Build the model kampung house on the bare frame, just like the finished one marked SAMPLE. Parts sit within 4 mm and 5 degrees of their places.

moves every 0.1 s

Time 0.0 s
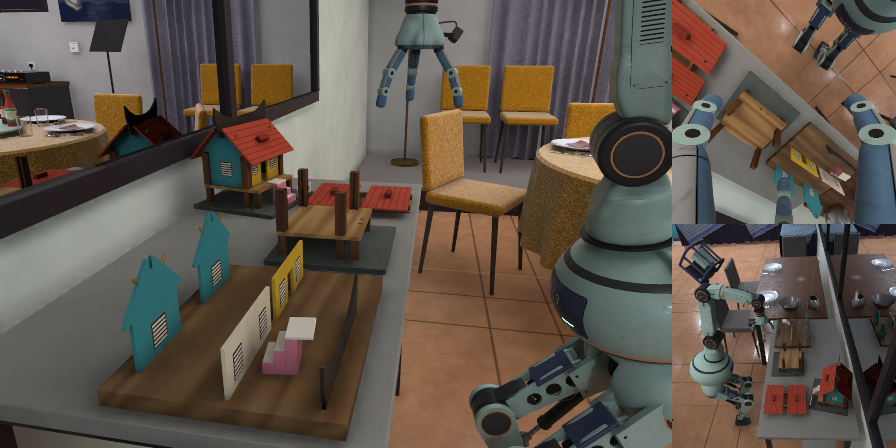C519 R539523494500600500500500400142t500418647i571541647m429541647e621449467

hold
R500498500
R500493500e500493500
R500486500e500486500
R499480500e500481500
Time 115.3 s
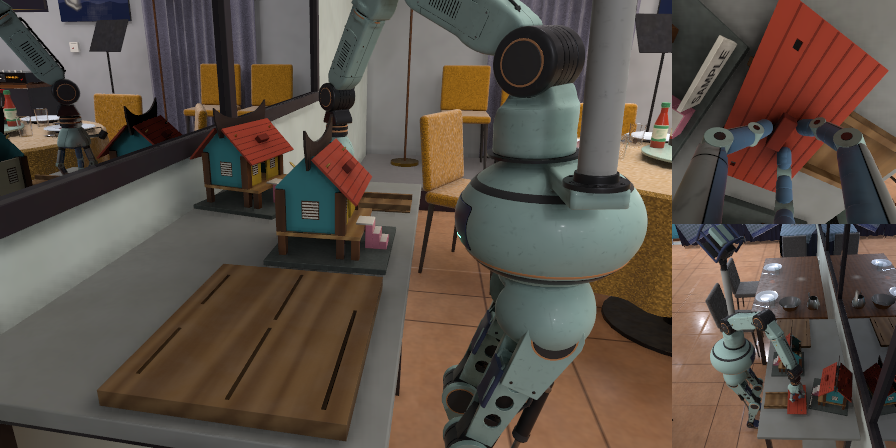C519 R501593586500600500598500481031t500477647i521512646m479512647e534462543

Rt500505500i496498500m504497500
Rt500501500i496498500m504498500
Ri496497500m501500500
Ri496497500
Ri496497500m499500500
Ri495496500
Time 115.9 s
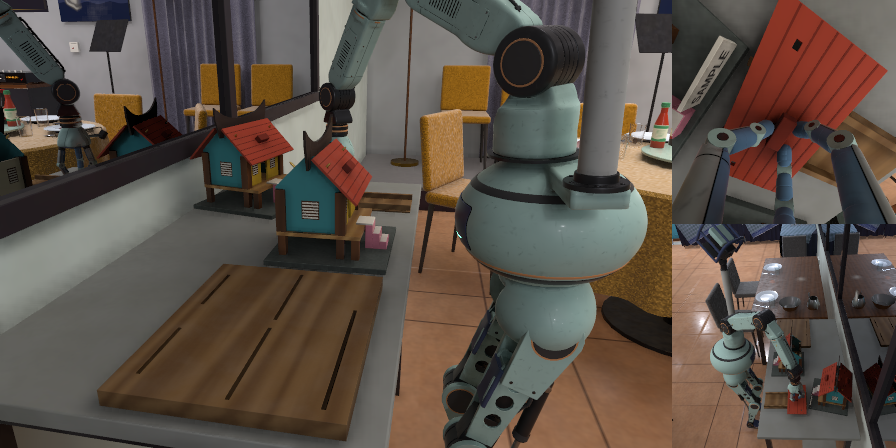C519 R501593586500600500598500481025t500478647i516510647m482511647e535462543

Ri495496499
Ri494496499
Ri494495499
Ri494495499
Rt500514494i485490490m516491492
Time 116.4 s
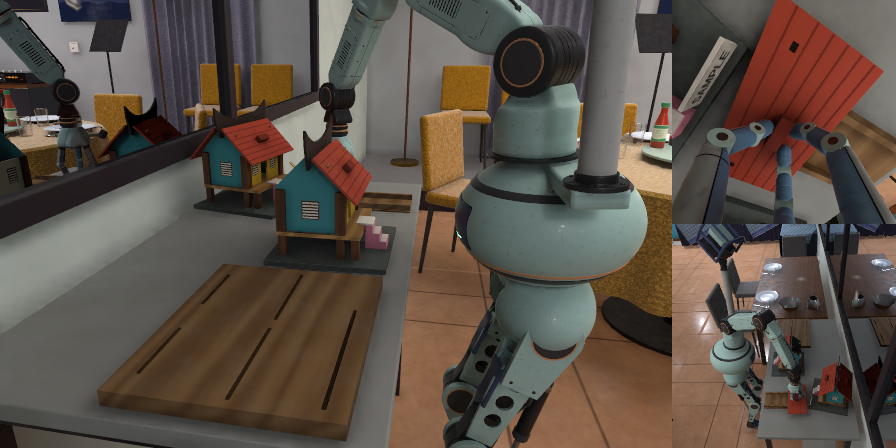C519 R501593586500600500598500481023t500477647i511508648m481511647e535462543

Rt500527486i472482477m530483480
Rt500535478i467477465m535479470
Rt500534478i473477471m525481477
Rt500534478i474476471m527481474
hold
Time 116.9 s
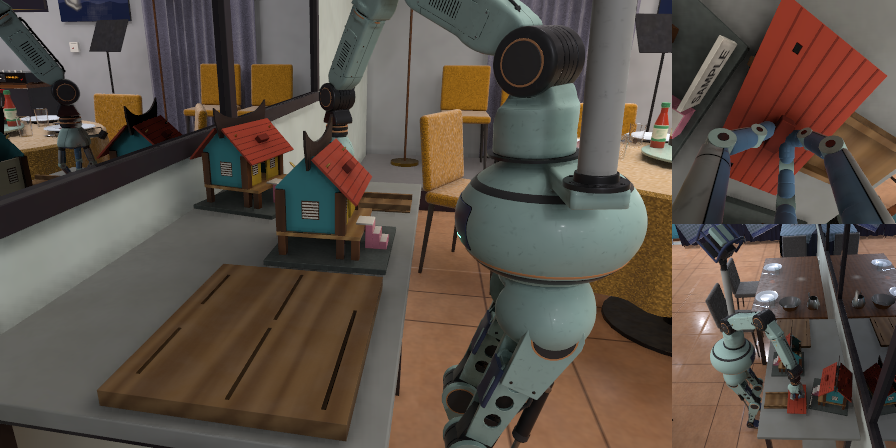C519 R501593586500600500598500481010t500480646i503508644m493508642e534462543

Rt500533479i474475471
R500497500
R500486500500499499500i475474471
R499473500500497499500
R496458497499491498500
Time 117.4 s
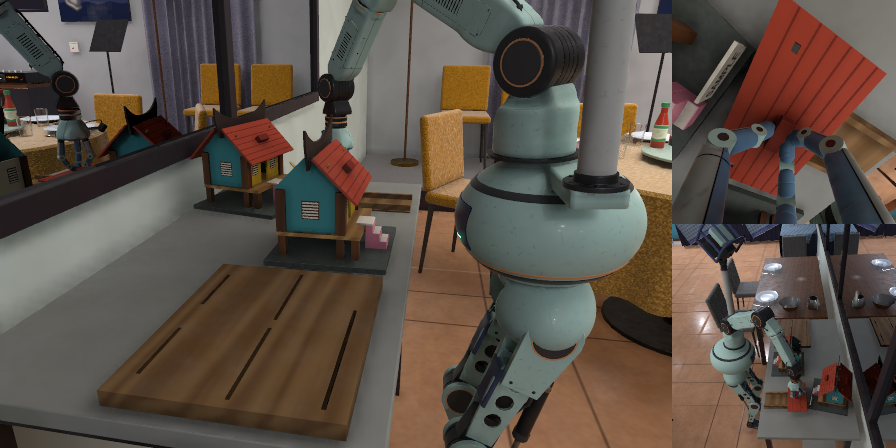C519 R501588586501600500599500483010t500480646i504508644m493508642e536459541

R493447493498484496500i476473472
R489442487498476494500
R486442482496469492500
R483447478494461491500
R481454476491455490500
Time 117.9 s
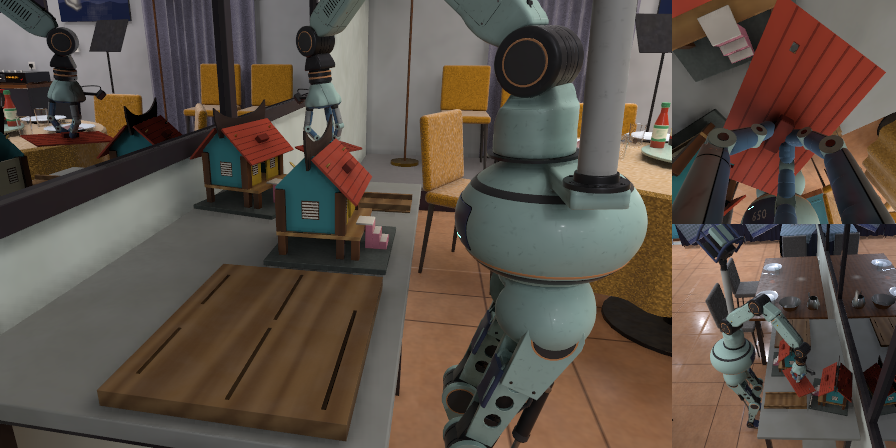C519 R494556577514599498591488539009t500480646i504507644m494508642e537445530

R480461475488453490500t499533478i477472472
R480468473486452490500
R481475472485453490500
R482480470483454490500
R483484469480455491500t499534478i478472473
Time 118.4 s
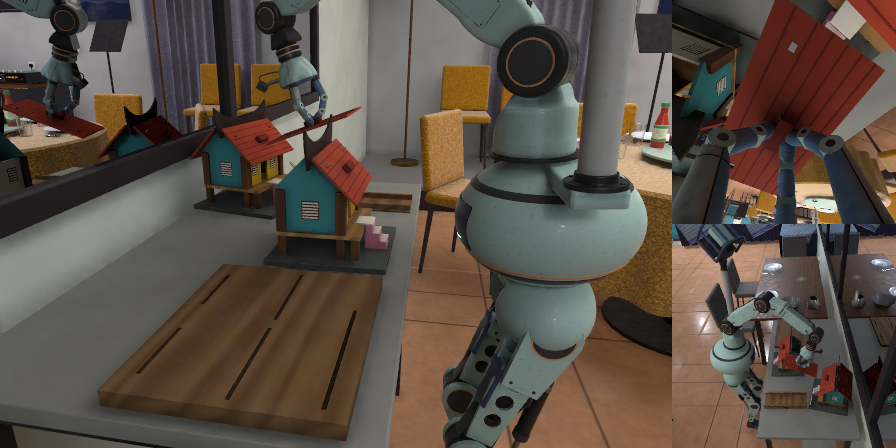C519 R485541561536593493525497597009t500480646i504507644m494508642e529447522

R482487468478456492500
R482491467476457492500t499534478i478471474
R482493464475458493500t499534478
R481497460473459493500t499534478i479471474
R480502457471461493500t499534478m525481475
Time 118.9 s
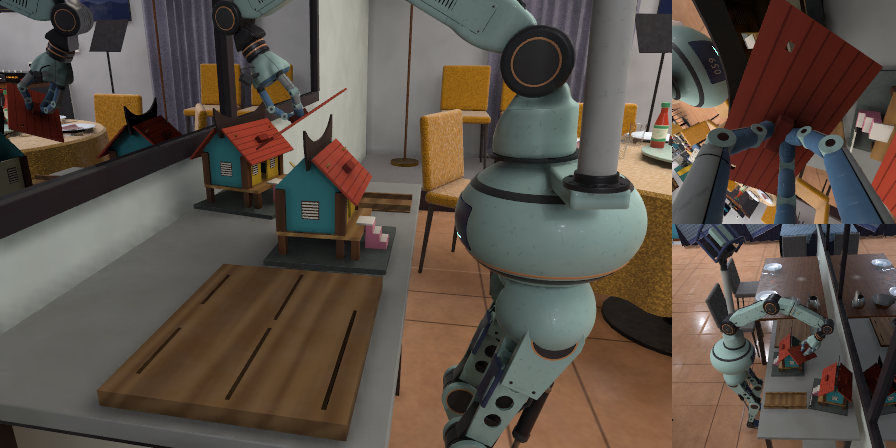C519 R476537542556582489453542578009t500480646i505507644m495508642e518457515

R480509452470463494500t499534477
R481515449471467495500t498534477i479471474
R484521447475473496500t498534477
R489525447480479496500t498534477
R495526455486486498500t498534477i480470475
